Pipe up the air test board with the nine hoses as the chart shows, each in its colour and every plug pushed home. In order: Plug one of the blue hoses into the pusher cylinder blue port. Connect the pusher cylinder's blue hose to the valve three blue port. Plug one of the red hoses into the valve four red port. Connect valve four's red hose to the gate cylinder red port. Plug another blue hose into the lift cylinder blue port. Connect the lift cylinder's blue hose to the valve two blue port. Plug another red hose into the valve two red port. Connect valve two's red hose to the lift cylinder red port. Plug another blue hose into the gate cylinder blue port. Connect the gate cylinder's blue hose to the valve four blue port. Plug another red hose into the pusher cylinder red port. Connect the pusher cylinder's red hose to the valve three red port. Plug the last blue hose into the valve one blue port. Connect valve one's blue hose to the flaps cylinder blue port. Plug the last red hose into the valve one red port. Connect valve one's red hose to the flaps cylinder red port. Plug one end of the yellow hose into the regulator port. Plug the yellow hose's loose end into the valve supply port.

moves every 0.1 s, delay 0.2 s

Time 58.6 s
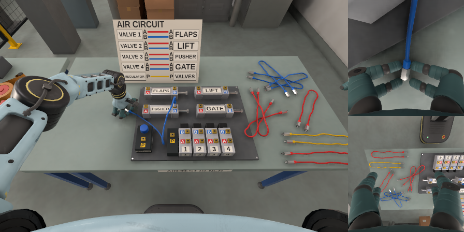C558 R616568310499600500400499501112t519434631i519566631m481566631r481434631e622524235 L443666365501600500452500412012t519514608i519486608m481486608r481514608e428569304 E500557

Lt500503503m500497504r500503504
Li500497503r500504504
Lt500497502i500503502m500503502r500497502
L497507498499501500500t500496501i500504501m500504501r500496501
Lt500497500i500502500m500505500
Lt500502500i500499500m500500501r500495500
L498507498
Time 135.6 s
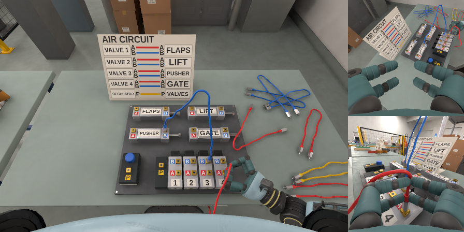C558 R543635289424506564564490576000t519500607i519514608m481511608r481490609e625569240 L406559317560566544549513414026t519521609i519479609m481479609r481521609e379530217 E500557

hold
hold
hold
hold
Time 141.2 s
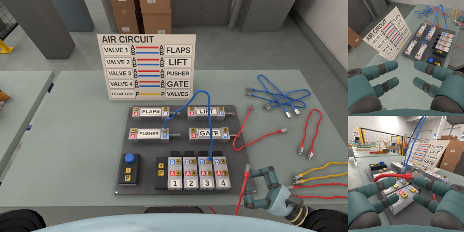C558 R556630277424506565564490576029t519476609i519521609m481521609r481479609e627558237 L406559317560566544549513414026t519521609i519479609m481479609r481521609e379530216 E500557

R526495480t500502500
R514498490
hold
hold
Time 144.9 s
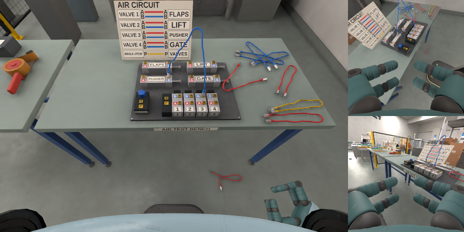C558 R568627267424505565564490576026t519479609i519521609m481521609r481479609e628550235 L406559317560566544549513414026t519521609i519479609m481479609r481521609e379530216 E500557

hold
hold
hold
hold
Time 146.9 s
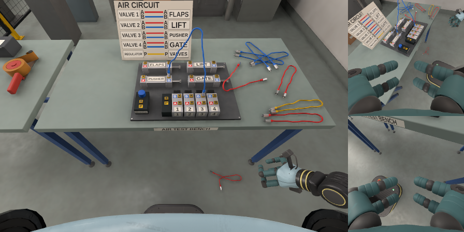C558 R584657293462581544588517545026t519479609i519521609m481521609r481479609e628548234 L406559317560566544549513414026t519521609i519479609m481479609r481521609e379530217 E500557

R527538534467521479500e487544554
R523533531472518480500e482540555
R517523523481513484500
R509512512490507490500
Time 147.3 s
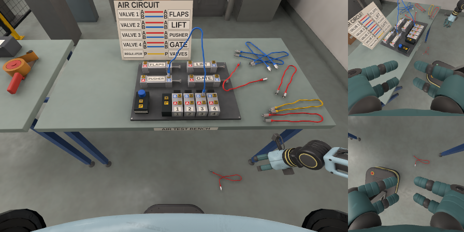C558 R594669303485597516598512518026t519479609i519521609m481521609r481479609e626560247 L406559317560566544549513414026t519521609i519479609m481479609r481521609e378530217 E500557

hold
R501501500
hold
hold
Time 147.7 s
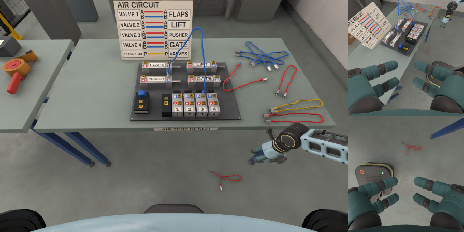C558 R599675308499600500600501505026t519479609i519521609m481521609r481479609e622568257 L406559317560566544549513414026t519521609i519479609m481479609r481521609e379530216 E500557

hold
R500501500 L500501499
R500504499e500504500 L500504498e500504500
R500508499e500508500 L500507498e500508500
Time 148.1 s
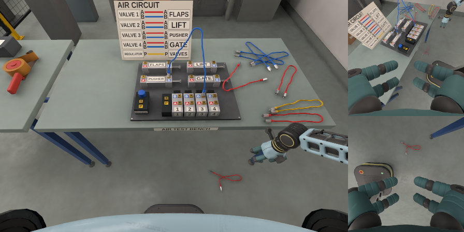C558 R599676308500600500600500505026t519479609i519521609m481521609r481479609e622568257 L406559317560566544549513414026t519521609i519479609m481479609r481521609e378530216 E500557

R500512499e500513500 L500511499e500513501
R500516499e500517500 L500515499e500517501
R500520499e500521500 L501520499e500521500
R500523499e500524500 L501524499e500524500
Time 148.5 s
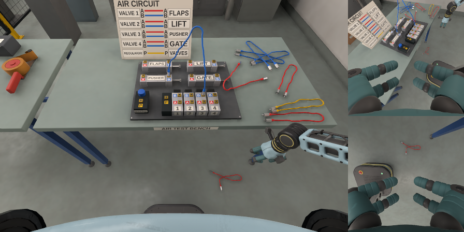C558 R598676308500600500600500505026t519479609i519521609m481521609r481479609e622568258 L406559317560566544549513414026t519521609i519479609m481479609r481521609e379530216 E500557

R500527499e500527501 L500527498e500526500
R501530499e499529501 L500530498e500528500
R501532500e498530502 L500532499e500528500
R500529500e499529501 L500529499e500527500
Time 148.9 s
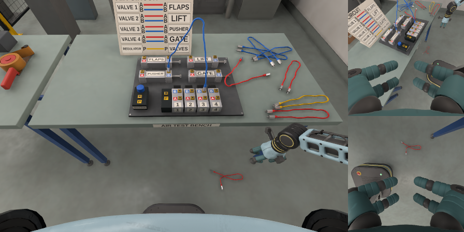C558 R598676308500600500600500505026t519479609i519521609m481521609r481479609e622568258 L406559317560566544549513414026t519521609i519479609m481479609r481521609e379530216 E500557

R500528499e499528501 L500528499e500527500
R500526499e500527500 L500526499e500527500
R500528499e500528501 L500527499e500527500
R500527499e500528500 L500527499e500528500
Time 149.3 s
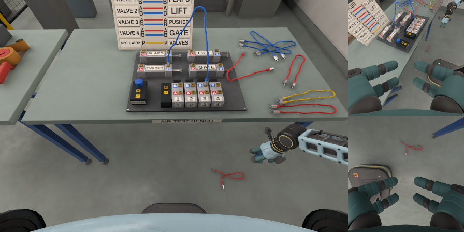C558 R599677308500600500600500505026t519479609i519521609m481521609r481479609e621569258 L406561317560566544549513414026t519521609i519479609m481479609r481521609e379530216 E500557

R500528500e500528500 L500528499e500528500
R500527500e500528500 L501528499e500528500
R500528500e500528500 L501528499e500528500
R500528499e500528500 L500528499e500529500
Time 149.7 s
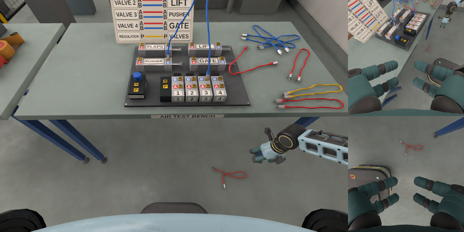C558 R599677308500600500600500505026t519479609i519521609m481521609r481479609e621569258 L405561317560566544549513414026t519521609i519479609m481479609r481521609e379530216 E500557

R500527499e500528500 L500526499e500529500
R500527499e500528500 L500527499e500529500
R500528499e500529500 L500528498e500528500
R500527499e500528500 L500527498e500528500
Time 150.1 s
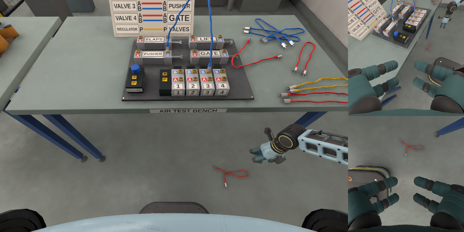C558 R599677308500600500600500505026t519479609i519521609m481521609r481479609e621569258 L406561317560566544549513414026t519521609i519479609m481479609r481521609e379530216 E500557

R500527500e500528500 L500527499e500528500
R500528500e499528500 L500528499e500528501
R500527500e499528500 L501527499e500527500
R500526499e500526500 L501526499e500526500
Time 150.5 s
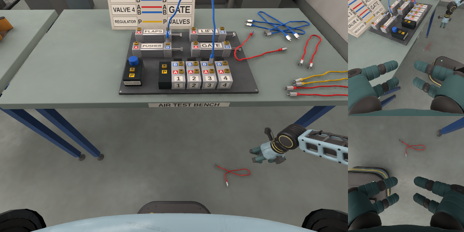C558 R599677308500600500600500505026t519479609i519521609m481521609r481479609e621569258 L406560317560566544549513414026t519521609i519479609m481479609r481521609e379530216 E500557

R500525499e500526500 L500524499e500526500
R500526499e500526500 L500526499e500526500
R500525499e500526500 L500525499e500526500
R500526499e500526500 L500526499e500526500
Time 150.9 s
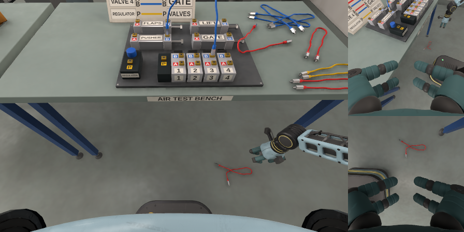C558 R598677308500600500600500505026t519479609i519521609m481521609r481479609e621569258 L406561317560566544549513414026t519521609i519479609m481479609r481521609e379530216 E500557

R500525499e500526500 L500525499e500527500
R500526500e500526500 L500525499e500527500
R500525500e500526500 L500525499e500527500
R500527500e500527501 L500527499e500527500
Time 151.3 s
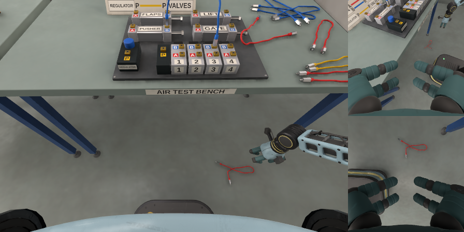C558 R598677308500600500600500505026t519479609i519521609m481521609r481479609e621569258 L406561317560566544549513414026t519521609i519479609m481479609r481521609e379530216 E500557

R500528500e500528500 L500528499e500527500
R500528499e500528500 L500528499e500528500
R500527499e500528500 L501527499e500528500
R500526499e500527500 L501526499e500528500
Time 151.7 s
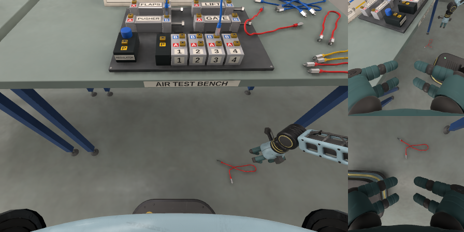C558 R598677308500600500600500505026t519479609i519521609m481521609r481479609e621569258 L406561317560566544549513414026t519521609i519479609m481479609r481521609e379530216 E500557

R500526500e500527500 L500526499e500527500
R501527500e500528500 L500527499e500527500
R501527500e500528500 L500526499e500528500
R500525500e501527499 L500524499e500528501
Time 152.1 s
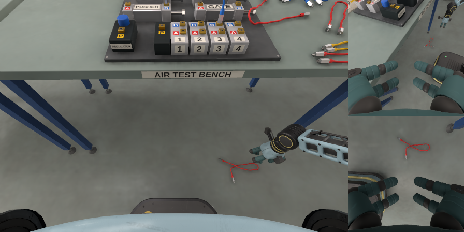C558 R598677308500600500600500505026t519479609i519521609m481521609r481479609e621569258 L406560317560566544549513414026t519521609i519479609m481479609r481521609e379530216 E500557

R500521499e502524498 L500521499e499528501
R500517499e501520498 L500517499e500523501
R500513499e501515499 L500513499e499517501
R500509500e500510500 L500509499e500510500
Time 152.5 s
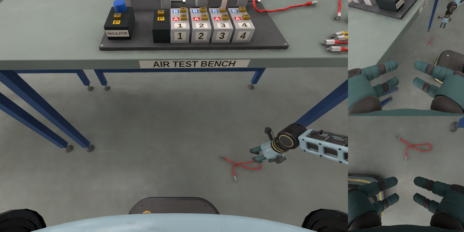C558 R598676308500600500600500505026t519479609i519521609m481521609r481479609e621568258 L406559317560566544549513414026t519521609i519479609m481479609r481521609e379530216 E500557

R500506500
hold
L501501500
hold
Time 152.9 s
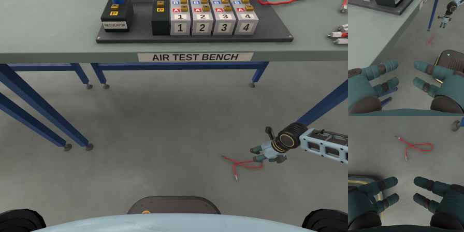C558 R598675308500600500600500505026t519479609i519521609m481521609r481479609e622568257 L406559317560566544549513414026t519521609i519479609m481479609r481521609e379530216 E500557

hold
L500500499
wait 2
R500503499e500503500 L500503499e500503500
R500507499e500508500 L500508499e500508500
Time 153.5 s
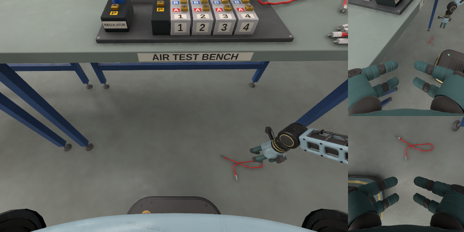C558 R598676308500600500600500505026t519479609i519521609m481521609r481479609e622568258 L406559317560566544549513414026t519521609i519479609m481479609r481521609e378530217 E500557

R500513499e500514500 L500513499e500513500
R500518500e500519500 L500518499e500519500
R500523500e500523500 L500522499e500523500
R500527500e499527501 L500527499e500526500
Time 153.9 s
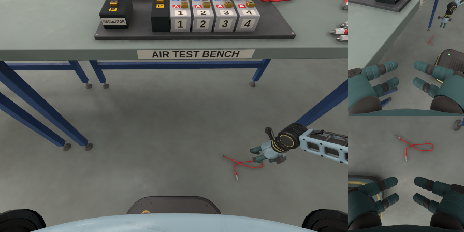C558 R598676308500600500600500505026t519479609i519521609m481521609r481479609e622567258 L406559317560566544549513414026t519521609i519479609m481479609r481521609e379529216 E500557

R500532500e498529502 L500532499e500526500
R500530500e498528502 L500530499e500526500
R500527499e499526501 L500527499e500525500
R500524499e500524500 L500524499e500524500
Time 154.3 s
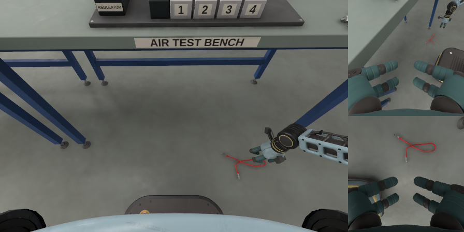C558 R598677308500600500600500505026t519479609i519521609m481521609r481479609e621568258 L406560317560566544549513414026t519521609i519479609m481479609r481521609e379529216 E500557

R500524499e500524500 L500524499e500524501
R500524500e500524500 L500523500e500524501
R500525500e500525500 L500525500e500525501
R500524500e500526500 L501524499e500526500
